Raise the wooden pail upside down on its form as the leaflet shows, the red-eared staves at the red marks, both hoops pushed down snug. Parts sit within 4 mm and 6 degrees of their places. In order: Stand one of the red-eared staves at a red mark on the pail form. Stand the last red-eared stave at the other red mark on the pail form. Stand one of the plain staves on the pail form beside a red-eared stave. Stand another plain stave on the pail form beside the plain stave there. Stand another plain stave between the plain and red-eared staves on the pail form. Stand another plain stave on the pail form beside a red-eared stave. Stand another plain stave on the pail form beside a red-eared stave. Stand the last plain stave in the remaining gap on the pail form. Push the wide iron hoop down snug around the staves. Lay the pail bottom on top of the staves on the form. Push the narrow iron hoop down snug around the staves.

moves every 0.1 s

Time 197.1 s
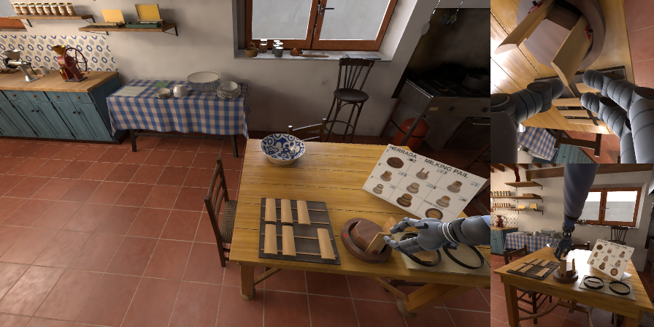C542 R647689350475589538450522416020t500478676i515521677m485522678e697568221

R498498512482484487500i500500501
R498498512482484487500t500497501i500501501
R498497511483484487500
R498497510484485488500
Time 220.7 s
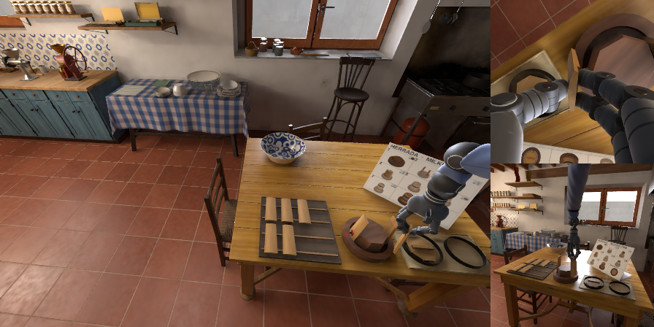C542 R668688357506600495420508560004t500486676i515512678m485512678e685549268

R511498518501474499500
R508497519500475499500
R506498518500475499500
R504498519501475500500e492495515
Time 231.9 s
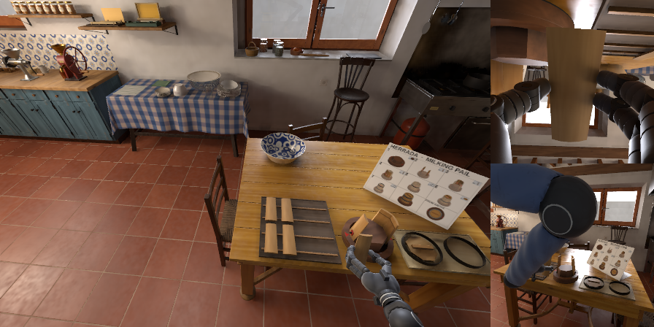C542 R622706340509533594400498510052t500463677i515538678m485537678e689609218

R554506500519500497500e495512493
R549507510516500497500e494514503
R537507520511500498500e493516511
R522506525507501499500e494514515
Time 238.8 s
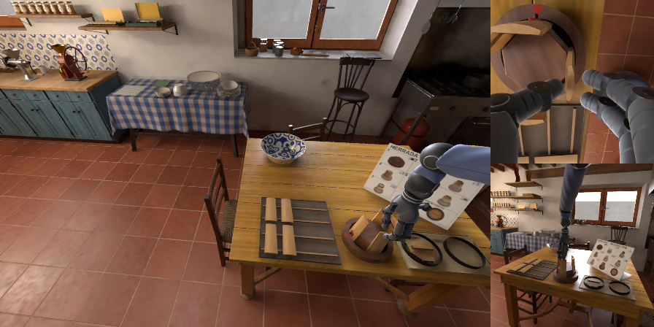C542 R648692356499600490490490401020t500478677i515521679m485521678e683556275

R499514501t500505500i500494500m500494500
R499506500500501499500t500505500i500494500m500494500
Rt500505500i500494500m500494500
Rt500505500i500498499m500499499
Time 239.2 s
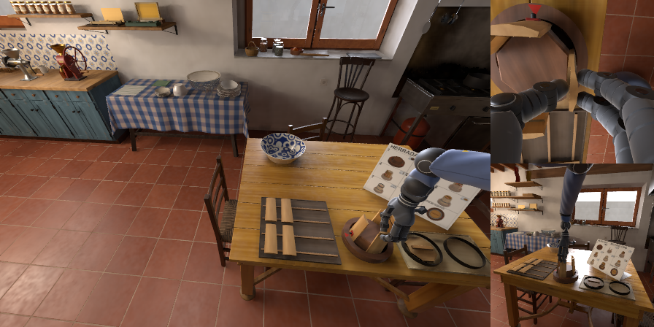C542 R648696356499599490489490401007t500485677i515514679m485514679e682558276

Rt500505500m500500499
Rt500504498i500495498m500495498
Rt500510495i500488496m500488496
Rt500516491i500483493m500482493
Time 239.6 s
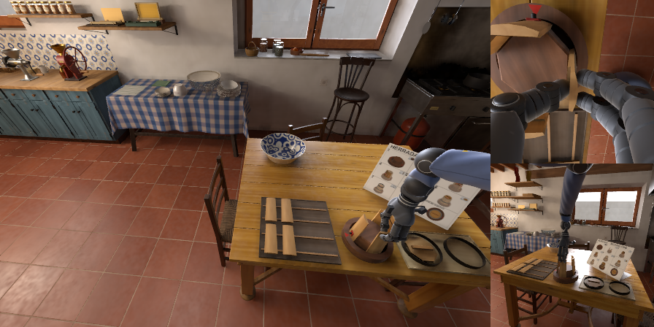C542 R648696356499599490489490401003t500487676i515513678m485513678e682558276

Rt500518491i500483493m500483493
R498496499
R493486492501505500500
R488477484501511500500
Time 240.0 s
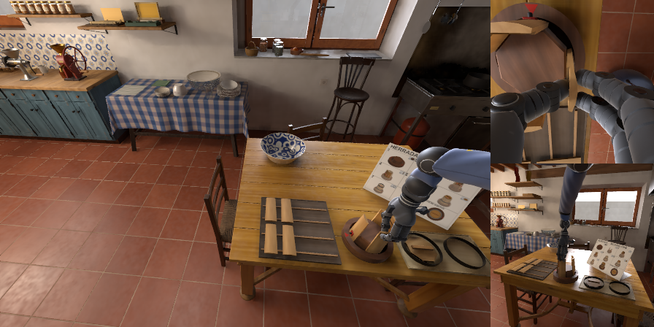C542 R646693354499600491484491402002t500487676i515512678m485512678e683557274

R483480482501518500500
R479489486501523500500e505501489
R478495496500525500500e502504499
R479497506500525501500e499508505
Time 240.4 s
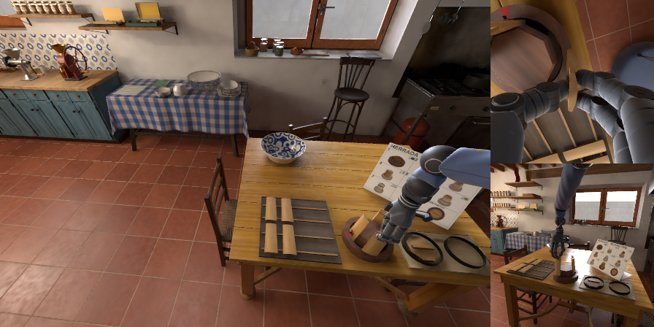C542 R637688351496600493451493413002t500487676i515512678m485512678e685556269

R481499511500525501500e497507508
R482500512499526500500
R484499513499526500500
R485497516500525500500
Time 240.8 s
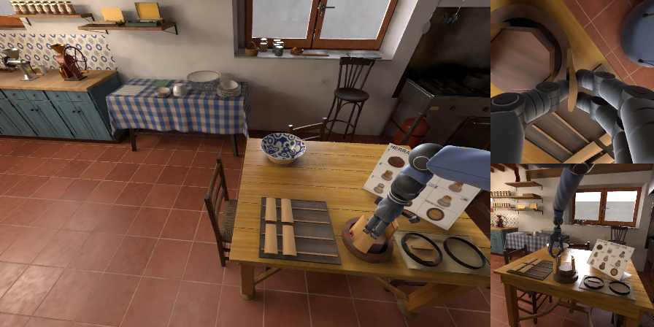C542 R630689357494600494421492439002t500487676i515512678m485512678e683560273

R487498517501525500500
R488498517501525500500
R491498518500525500500
R493498520500525500500e494506510
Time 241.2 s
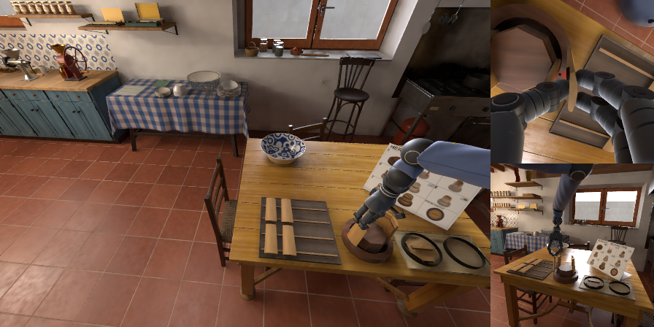C542 R626689365492600497404492474002t500487676i515512678m485512678e681564278

R494499520500525500500e494507510
R496498520501526500500e495508509
R498497520501525500500e495507508
R501498520500525500500e494508509
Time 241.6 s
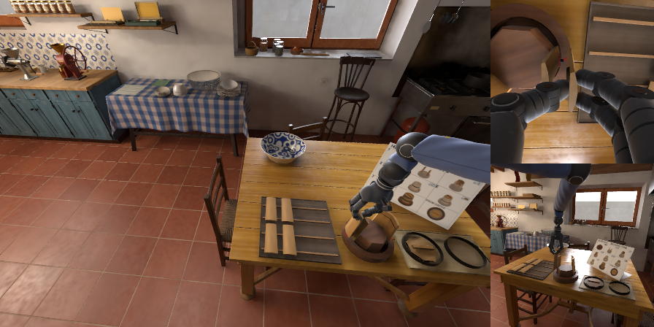C542 R625688375492600501401492513002t500487676i515512678m485512678e678565282

R503499520500525500500e494509509
R505499519501525500500e495509508
R507498518501526500500e496506506
R508498518500526500500e495508506
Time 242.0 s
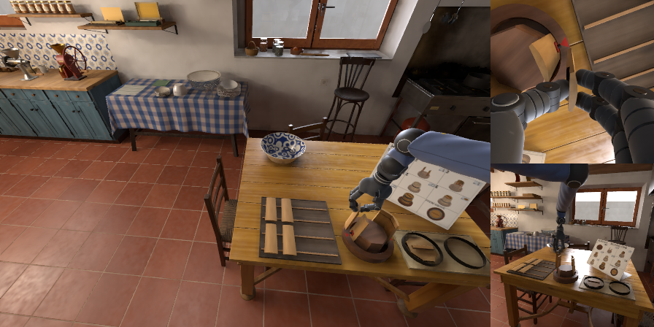C542 R629688384493600504414492551002t500487676i515512678m485512678e676568285

R510498517500525500500e495508507
R512498515501525499500
R514498513501525499500
R515498512500525500500
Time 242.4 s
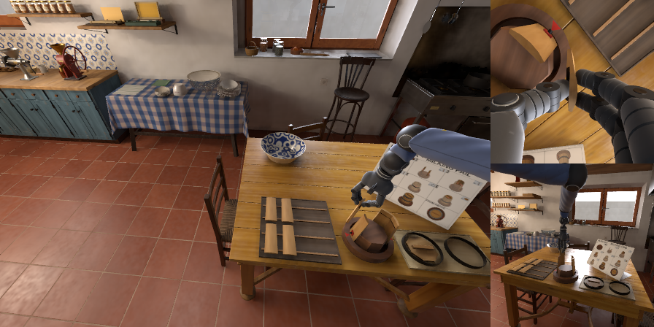C542 R635688390495600506440492580002t500487676i515512678m485512678e675571287

R516498510500525500500
R517498509500525500500
R518498507500525499500
R518499505500525499500e498505502
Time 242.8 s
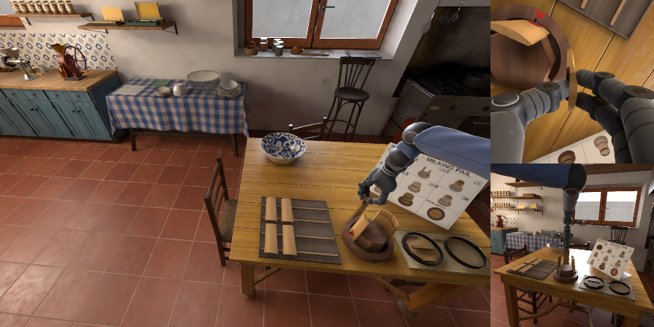C542 R644688395498600507476492597002t500487676i515512678m485512678e674573288

R517500500500524500500e501504497
R516501495501522500500e504506493
R512503488501517499500
R508504484500512499500
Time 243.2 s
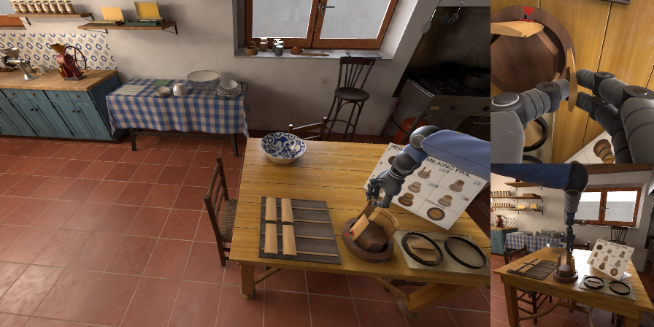C542 R650690391500600508506492600002t500487676i515512678m485512678e676575284

R503502489500507500500
hold
hold
hold
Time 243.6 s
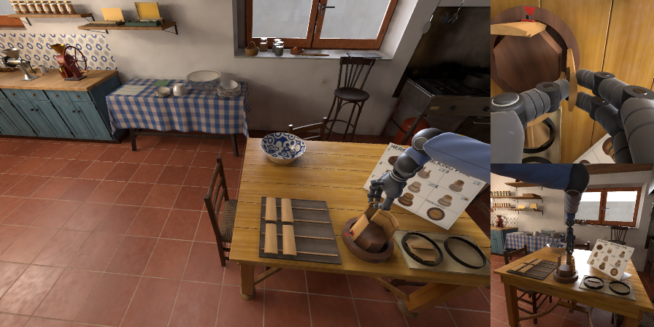C542 R651690390500600508510492599002t500487676i515512678m485512678e677576282

hold
hold
R500498498
R500498498
hold
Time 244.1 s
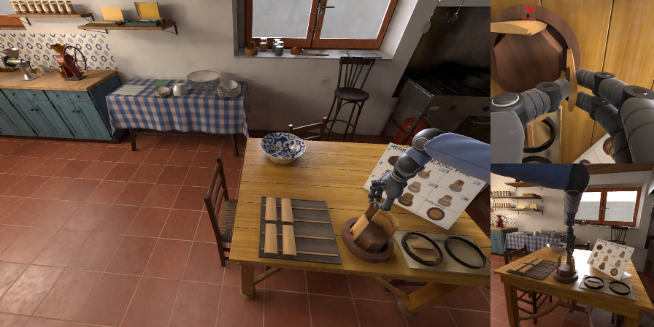C542 R651690390500600508510492599002t500487676i515512678m485512678e677576282

hold
R497499496500500499500
R497499493
R498500493
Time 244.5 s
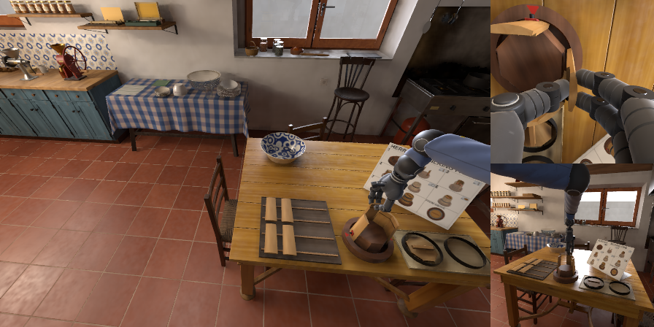C542 R651691388501600508509492599002t500487676i515512678m485512678e678576281

R498502494
R497505497
R498506499
R498505499
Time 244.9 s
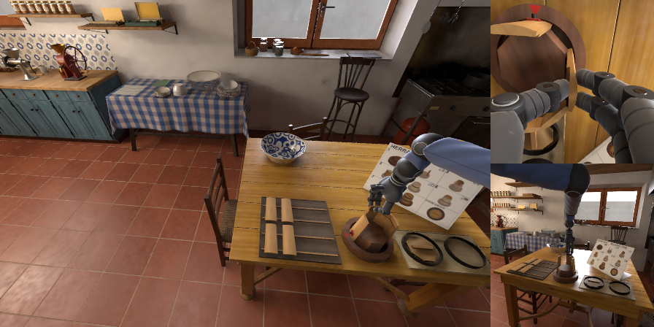C542 R651694387501600508509492599002t500487676i515512678m485512678e678578280

R498504499501500499500
R499502498
R499500498
hold
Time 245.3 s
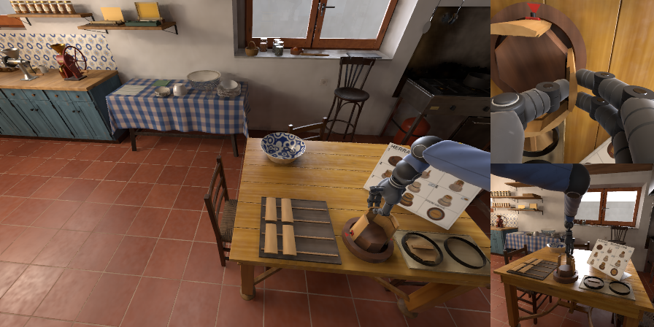C542 R651695387502600509509491599002t500487676i515512678m485512678e678579279

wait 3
Rt500514494i500489496m500489496
Rt500505498i500496499m500496499
Rt500499500i500501500m500501500
Rt500498500i500502500m500502500
Rt500497499i500503499m500503499
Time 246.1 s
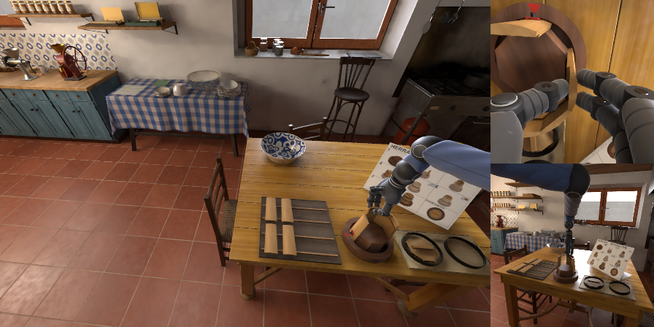C542 R651695387502600509509491599007t500485677i515514679m485515679e678579279

Rt500496499i500504499m500504499
Rt500495500i500505500m500504500
hold
R498496499t500495500i500505500m500505500
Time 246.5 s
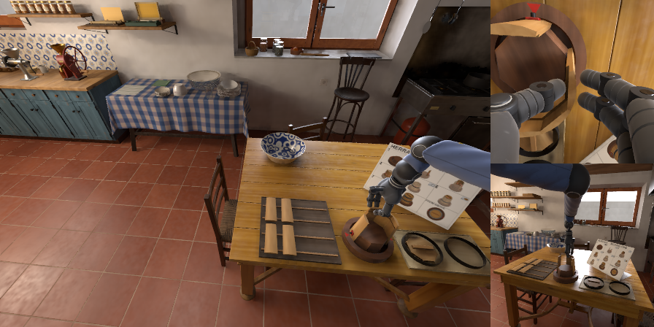C542 R651695387502600509509491599016t500480676i515519678m485518678e678579279

R496481499500499500500t500488500i500512500m500512500
R491466498500497500500t500480500i500519500m500520500e502484501
R473470494499488500500t500482500i500518500m500518500e500486503
R453484490499478500500t500489500e496485510
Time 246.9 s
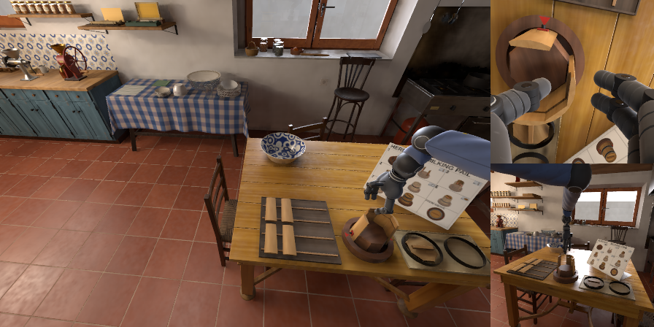C542 R642685385500600509496491600054t500461676i515537678m485537678e679574279

R443495489498474500500e491483519
R442500489498473500500e489491520
R444508489498474500500e488502519
R447516489498475500500e485507522
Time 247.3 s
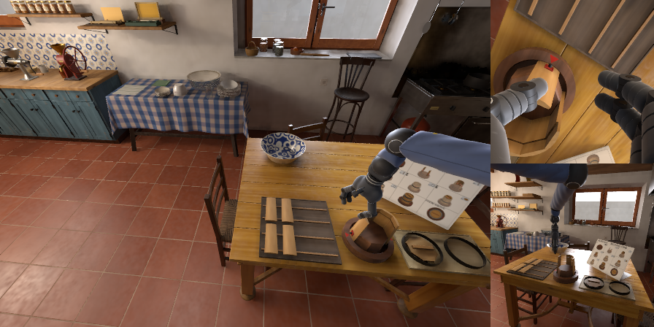C542 R618687380498600506457494590059t500459676i515540678m485540678e676569287

R454529490498478500500
R458537492499481500500
R457537490499481500500
R453530490499479500500
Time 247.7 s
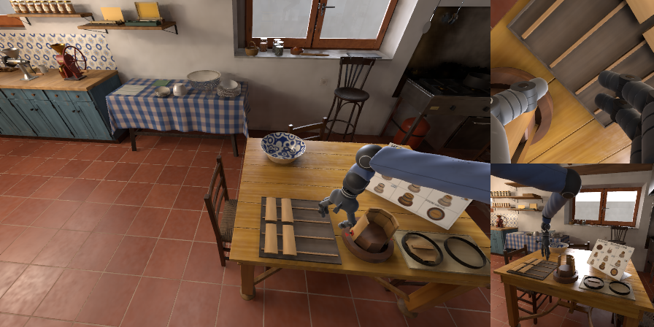C542 R599702376497600503431496572059t500459676i515540678m485540678e668577296

R449524489499476499500e476513526
R446520489500475499500e473511528
R444518489500475499500e472511527
R446517488499475499500e470512527
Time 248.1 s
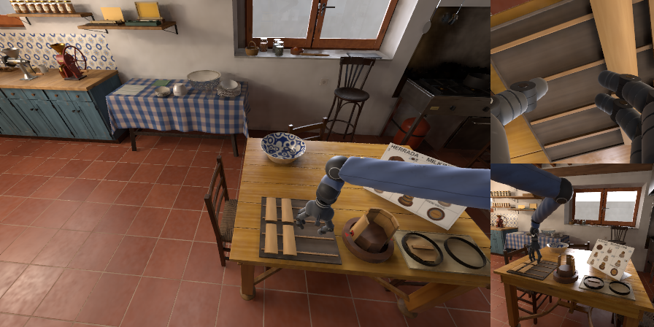C542 R576712372498600501409498541059t500459676i515540678m485540678e656582308

R449516489499476499500e469512526
R454516490500479499500e471510523
R463512493500484499500
R474509494500488499500
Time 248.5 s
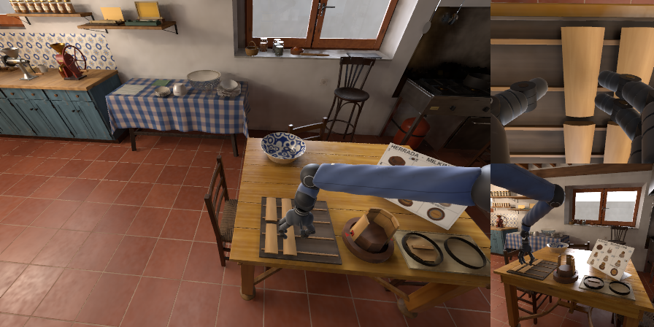C542 R558719368500600500401500512059t500459676i515540678m485540678e643586319

R486504496
R495500498
R499499499500500501500
R499499500
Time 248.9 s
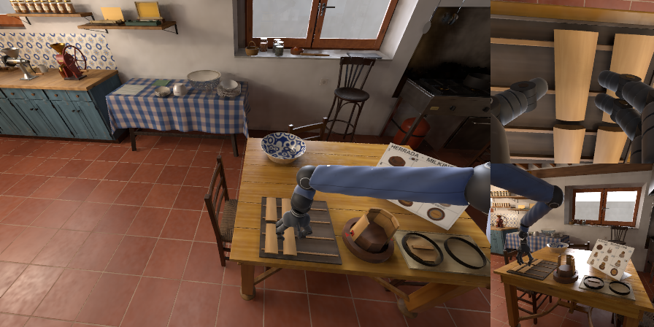C542 R556720367500600500400500509059t500459676i515540678m485540678e641587320

hold
hold
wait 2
R499499500
hold
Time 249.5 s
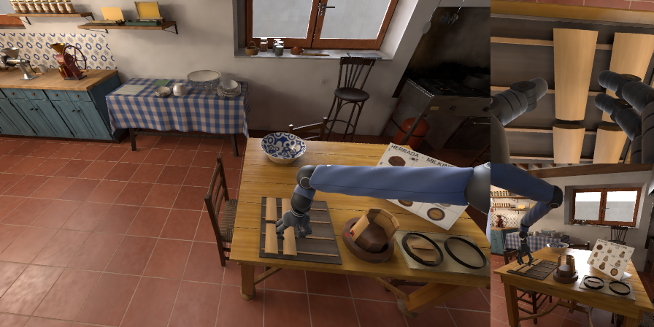C542 R556720368499600500400499509059t500459676i515540678m485540678e641587320

hold
R498508500
R499516500
R500517499
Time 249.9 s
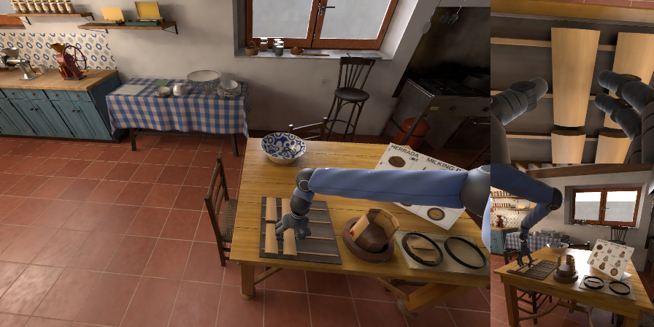C542 R556725368500600500400500509059t500459676i515540678m485540678e640590320

R500514499
R499512499
R499509499
R499506500
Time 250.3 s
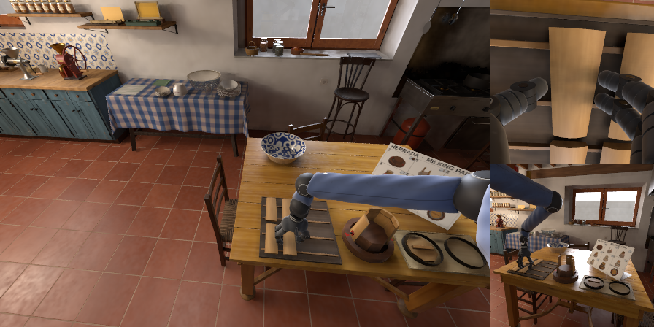C542 R556730368499600500400500509059t500459676i515540678m485540678e639593320

R499505500
hold
R499500499
Rt500504500i500496500m500496500
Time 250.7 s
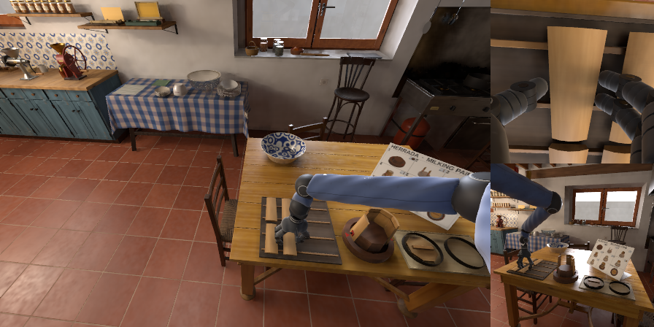C542 R556731368499600500400499509059t500459676i515540678m485540678e639595320

Ri500495500m500495500
Rt500504500i500495500m500495500
Rt500501500i500499500m500499500
Rt500504499i500498499m500498499
Rt500508499i500495499m500495499
Rt500509498i500493499m500494499
hold
Rt500509498i500492499m500493499
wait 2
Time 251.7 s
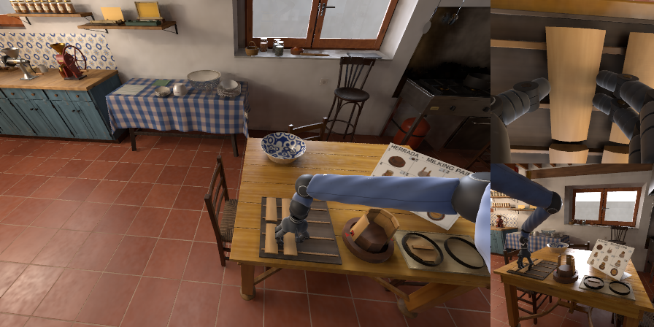C542 R556731368499600500400499509052t500462676i515537678m485537678e639595320

R499487499
R500474498501500499500e507483500
R508465495505500499500e518477493
R519463490510500499500e532472482
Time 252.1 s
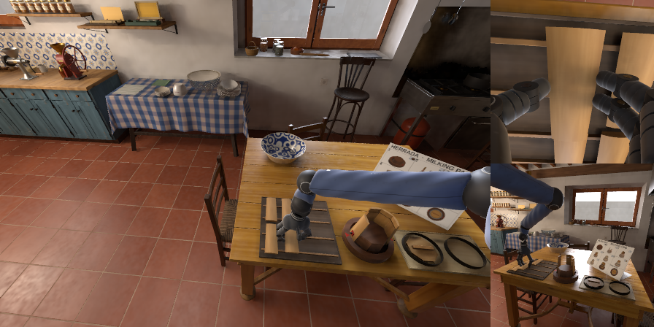C542 R558722367500600503400500509052t500462676i515537678m485537678e643588318

R531468483516500499500e544471469
R538474479520500498500e551481456
R539481479520500498500e551493448
R536486481519500498500e547500445
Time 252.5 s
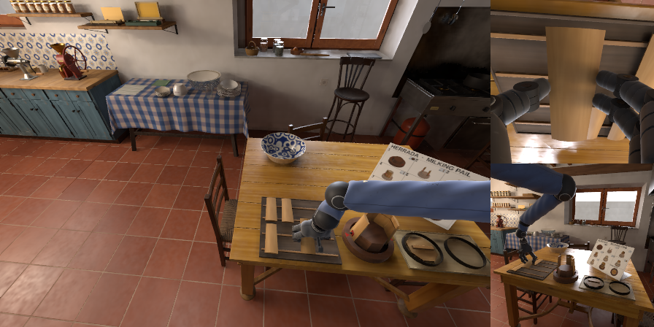C542 R573710360503595531400500509052t500462676i515537678m485537678e663579301

R534489482518500498500e546505439
R529492485516500499500e540508438
R525495487514500499500e534509441
R522498488513500499500e530514439
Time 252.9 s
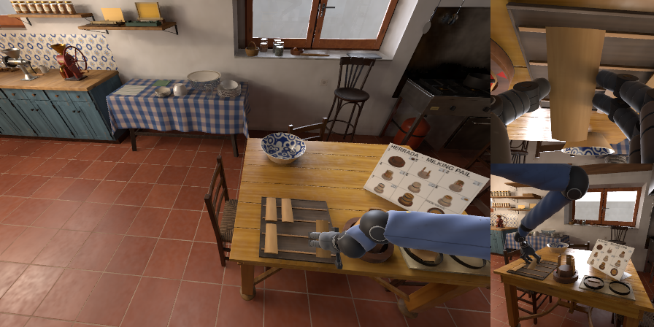C542 R587707354505585552400500510052t500462676i515537678m485537678e679581278

R521499488513499499500e528522430
R521499488513499499500e524527426
R521499489513500499500e518528430
R522500490513500499500e512526437
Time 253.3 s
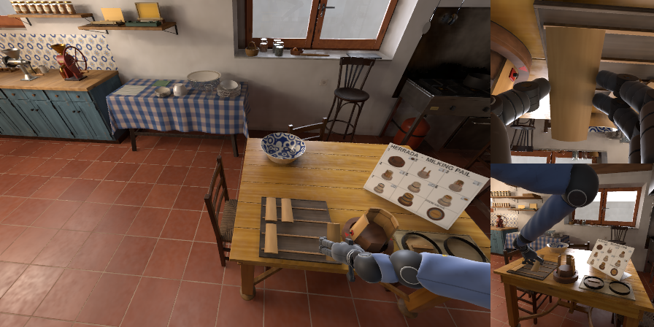C542 R596706349506575566400500510052t500462676i515537678m485537678e688591251

R521500490512499499500e507524445
R521500490513499499500
R524501489515500499500
R529502487517500498500
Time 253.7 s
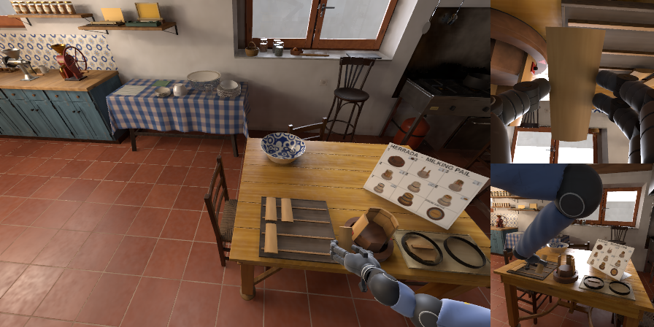C542 R606706345507563577400499510052t500462676i515537678m485537678e691599231

R532502485519500498500
R537502485521500498500e497516471
R548503485524500497500e496515476
R554504490526500496500e494519484
